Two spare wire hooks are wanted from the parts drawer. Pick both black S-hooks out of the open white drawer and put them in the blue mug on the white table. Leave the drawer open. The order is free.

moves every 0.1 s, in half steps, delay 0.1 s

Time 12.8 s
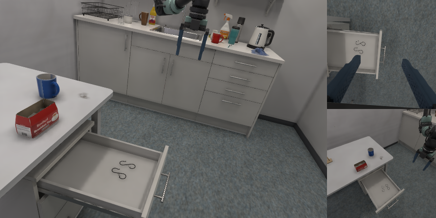C529 R535551460502600498598498478080e506513525

hold
R500502500
R500506500e500506500
R500514500e500514500
R500520500e500522500
R500526500e500526500
R500532500e500532500
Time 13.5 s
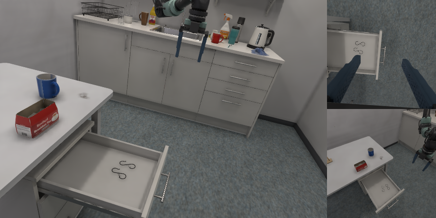C529 R535555460502600498598498478080e506517525

R500538500e500538500
R500544500e500542500
R500548500e498544502
R500550500e498544502
R500546500e500542502
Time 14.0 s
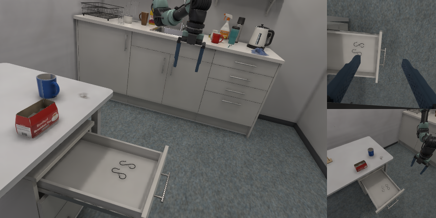C529 R535567460502600498598498478080e506529525

R500542500e500542502
R500542500e500542500
R500542500e500542500
R500542500e500542500
R500542500e500542500
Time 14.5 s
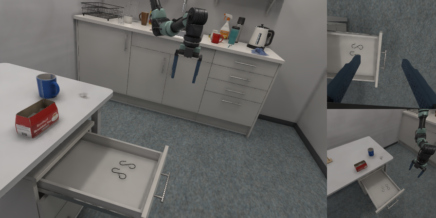C529 R535579460502600498598498478080e506540526

R500538500e500542500
R500540500e500542500
R500540500e500542500
R500542500e500542500
R500540500e500542500
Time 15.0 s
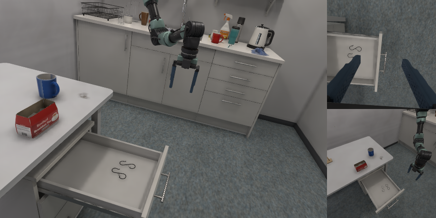C529 R535589460502600498598498478080e506549526

R500542500e500542500
R500542500e500542500
R500544500e500542500
R500542500e500542500
R500540500e500542500
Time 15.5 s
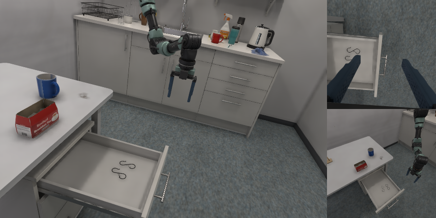C529 R535602460502600498598498478080e506563526

R500542500e500542500
R500542500e500542500
R500544500e500542500
R500542500e500542500
R500542500e500542500
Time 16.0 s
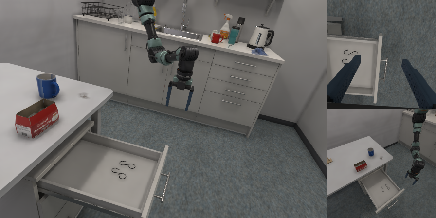C529 R535614460502600498598498478080e506575526

R500540500e500542500
R500540500e500542500
R500540500e500542500
R500542500e500542500
R500544500e500542500
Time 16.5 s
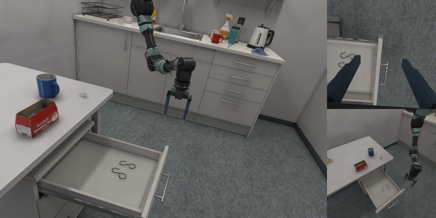C529 R535625460502600498598498478080e506587526

R500542500e500542500
R500540500e500542500
R500540500e500542500
R500542500e500542500
R500542500e500542500
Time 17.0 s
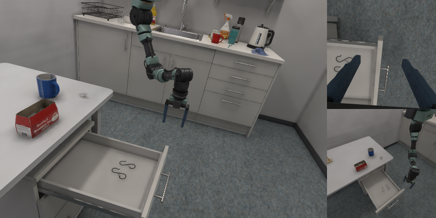C529 R535635460502600498598498478080e506596526

R500542500e500542500
R500540500e500542500
R500538500e502540500
R500532500e502538498
R500526500e502534498
